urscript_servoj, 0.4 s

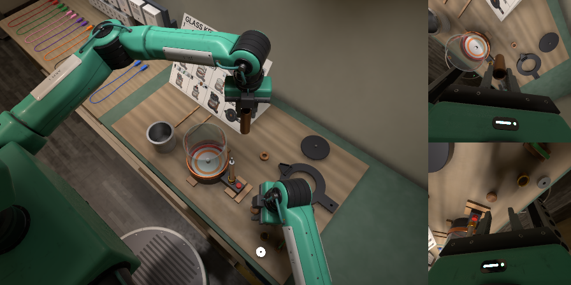R joints 41 57 -44 119 -93 94 -74, 455 -249 91, -14 31 -94, -81 -59 -7, 39. L joints 100 3 -82 75 -83 100 -71, 594 -94 308, 1 0 -100, 59 -81 0, 28. Torso joints 618. Base. Camera 217 -350 916, 35 37 -86, 65 -75 -6
servoj([0.7111, 0.9888, -0.7711, 2.0823, -1.6262, 1.6411, -1.2977]) # right
rq_move(165) # right
servoj([1.7471, 0.0510, -1.4396, 1.3073, -1.4451, 1.7479, -1.2322]) # left
rq_move(189) # left
set_torso([0.618])
set_base([0.000, 0.000, 0.0000])

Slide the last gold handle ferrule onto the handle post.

servoj([0.7443, 1.0358, -0.8310, 2.1494, -1.7406, 1.7329, -1.4613]) # right
rq_move(156) # right
servoj([1.7558, 0.0434, -1.4169, 1.4706, -1.4064, 1.7478, -1.0551]) # left
rq_move(255) # left
